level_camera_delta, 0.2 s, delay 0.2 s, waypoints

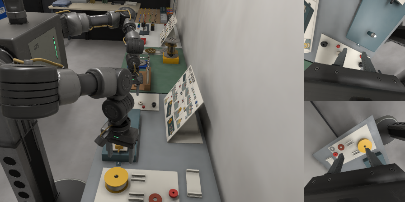R -81 593 563, 0 100 0, -95 0 32, 66. L -82 705 1155, -1 100 0, -97 -1 -25, 44. Camera 1705, 2 54 84, 100 -4 0

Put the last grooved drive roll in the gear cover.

R500500500 L534536584500452500500
